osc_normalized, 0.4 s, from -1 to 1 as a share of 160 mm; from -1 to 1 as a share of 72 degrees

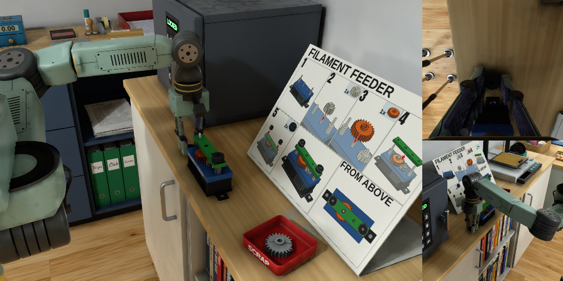R 572 296 882, 0 0 -100, 100 6 0, 24. Base. Camera 340 -564 1405, 27 82 -50, 95 -32 0

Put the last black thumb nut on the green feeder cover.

[0.001, 0.006, 0.074, 0.000, 0.000, 0.000, 0.76, 0.000, 0.000, 0.000]
